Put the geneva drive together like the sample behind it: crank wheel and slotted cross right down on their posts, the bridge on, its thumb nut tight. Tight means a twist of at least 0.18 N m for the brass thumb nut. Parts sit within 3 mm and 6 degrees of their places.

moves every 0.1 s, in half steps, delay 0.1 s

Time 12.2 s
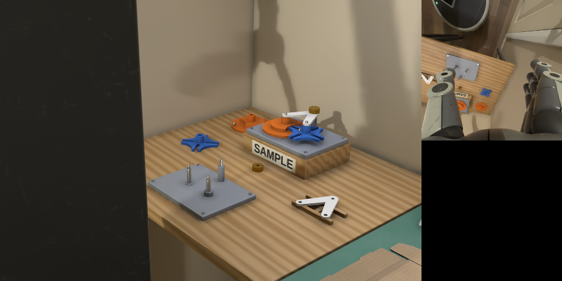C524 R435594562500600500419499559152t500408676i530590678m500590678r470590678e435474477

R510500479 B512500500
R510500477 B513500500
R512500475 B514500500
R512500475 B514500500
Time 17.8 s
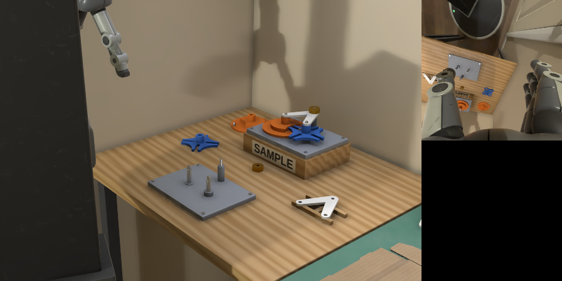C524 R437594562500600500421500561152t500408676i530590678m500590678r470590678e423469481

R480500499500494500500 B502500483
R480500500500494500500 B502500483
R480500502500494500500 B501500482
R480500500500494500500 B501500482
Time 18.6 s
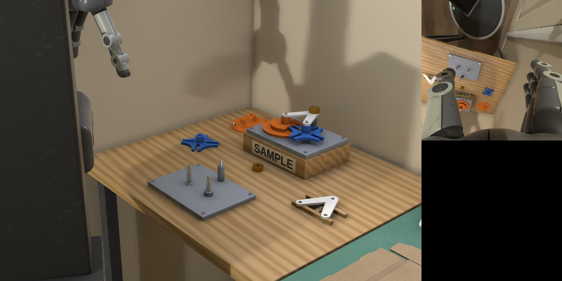C524 R437594562501600500421500561152t500408676i530590678m500590678r470590678e423470481

R477500498500492502500 B502500479
R476500501500492500500 B502500479
R474500502500492500500 B502500479
R475500500500492500500 B502500478
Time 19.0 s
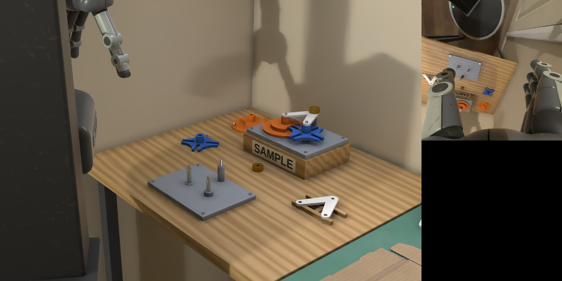C524 R438594562500600500421500562152t500408676i530590678m500590678r470590678e423470481

R475500498500492500500 B502500478
R475500499500492500500 B501500478
R473500500501490502500 B501500478
R473500500499490503500 B502500477
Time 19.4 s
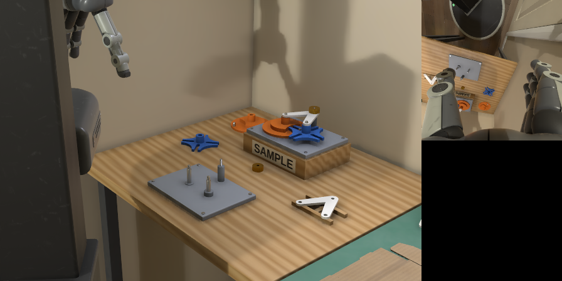C524 R438594562501600500422500562152t500408676i530590678m500590678r470590678e423470481

R473500501498492501500 B502500476
R473500501500492500500 B502500476
R472498500500490500500 B502500477
R472498500500490500500 B502500477
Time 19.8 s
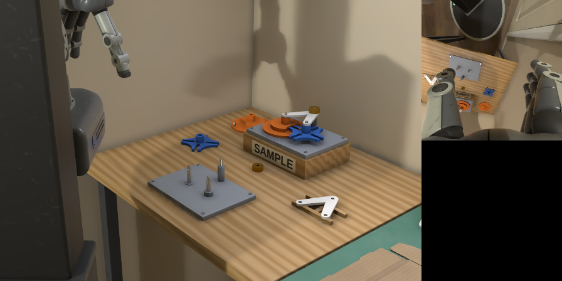C524 R438594562500600500422500562152t500408676i530590678m500590678r470590678e424470481

R472500501501490502500 B502500476
R471500499501490502500 B502500475
R471500500500490500500 B502500475
R471500501500492500500 B502500476
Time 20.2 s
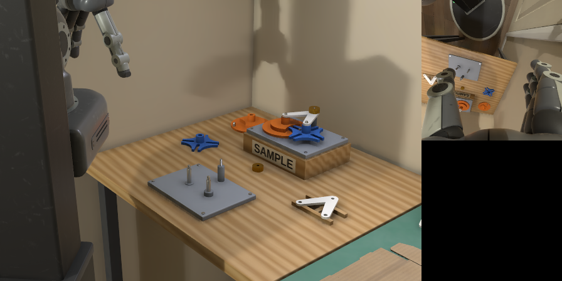C524 R438594562500600500421500562152t500408676i530590678m500590678r470590678e424470481

R470500499500490500500 B502500476
R470500498500490500500 B502500475
R470500500501490502500 B502500475
R470500501499490503500 B502500475
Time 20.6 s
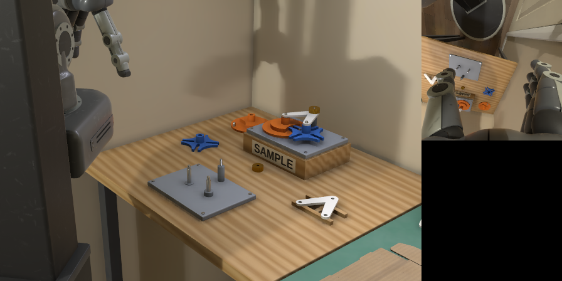C524 R438594562501600500422500562152t500408676i530590678m500590678r470590678e424470480

R469500500498490501500 B502500475
R471500499500490500500 B502500475
R471500500500490500500 B502500475
R470500499501490502500 B502500476
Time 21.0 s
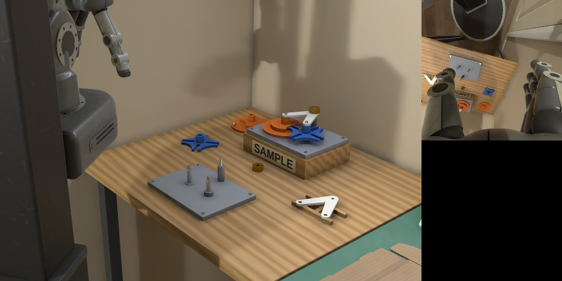C524 R438594562500600500421500562152t500408676i530590678m500590678r470590678e424470481

R470500500501490502500 B502500476
R470500500500490500500 B502500475
R470500501500490500500 B502500475
R470500501500490500500 B502500476
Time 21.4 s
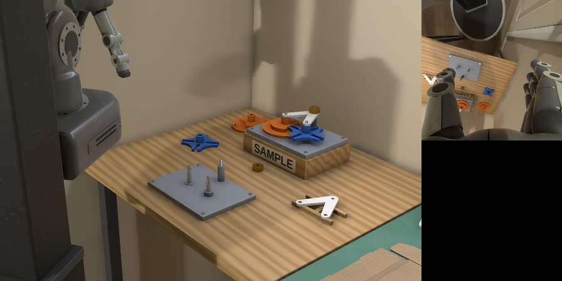C524 R438594562501600500421500562152t500408676i530590678m500590678r470590678e425470480

R472500501500490500500 B502500476
R472500501500490503500 B502500476
R470500500500492503500 B502500476
R472500499500492500500 B502500476
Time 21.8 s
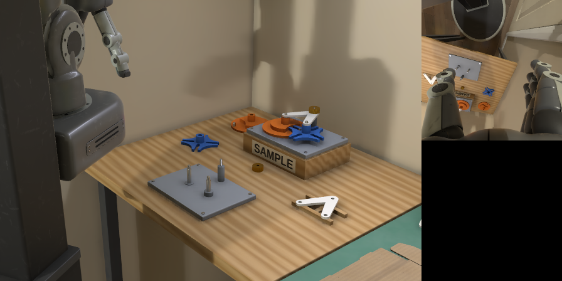C524 R437594562500600500421500562152t500408676i530590678m500590678r470590678e425471480

R472500500500490500500 B502500476
R472500500500490500500 B502500477
R472500501500490500500 B501500477
R472500499499490501500 B501500478
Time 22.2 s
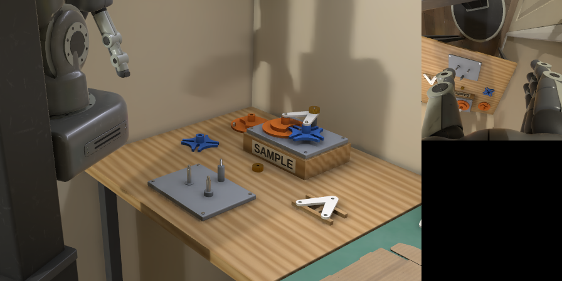C524 R437594562501600500421501562152t500408676i530590678m500590678r470590678e425471480

R472498499500490503500 B502500478
R473500501502492501500 B502500478
R474500500500492500500 B502500478
R474500500500492500500 B502500479
